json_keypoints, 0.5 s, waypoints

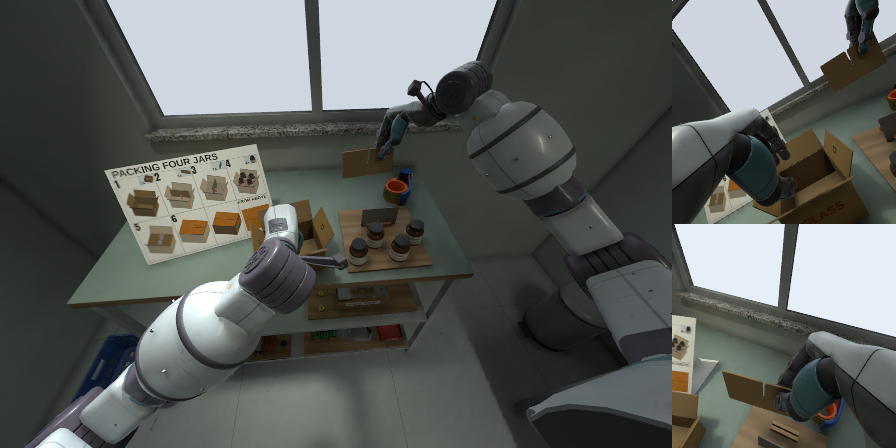R 742 -301 1145, 4 41 -91, 100 -7 1, 0, tips 21 45 153, 29 63 155, 5 64 154. L 569 -8 1048, 45 -3 -89, -89 -6 -45, 30, tips 22 -33 153, 30 -83 154, 6 -83 154. Base. Head -14 46. Camera 161 -20 1497, 68 -17 -72, -25 -97 0
{"right": {"points": [737.9, -349.4, 1254.7, 732.2, -300.1, 1145.0, 752.2, -301.6, 1145.1], "thumb": [21.3, 45.1, 152.8], "index": [29.4, 63.4, 154.6], "middle": [5.4, 64.2, 154.0]}, "left": {"points": [515.6, -4.3, 1155.4, 547.0, -9.4, 1037.1, 591.7, -6.5, 1059.4], "thumb": [21.9, -32.6, 153.2], "index": [29.5, -82.9, 154.2], "middle": [5.9, -83.1, 154.2]}, "base": [0.0, 0.0, 0.000], "head": [-0.251, 0.800]}

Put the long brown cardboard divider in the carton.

{"right": {"points": [704.8, -237.7, 1291.8, 694.5, -188.8, 1182.2, 714.5, -188.8, 1182.1], "thumb": [22.5, 56.4, 149.1], "index": [29.6, 56.3, 152.0], "middle": [5.8, 61.5, 152.8]}, "left": {"points": [628.9, 52.3, 1223.4, 613.4, 23.1, 1105.4, 663.2, 27.3, 1108.4], "thumb": [21.7, -32.7, 153.2], "middle": [5.5, -83.1, 154.6]}, "base": [-0.1, 0.0, 0.000], "head": [-0.251, 0.798]}
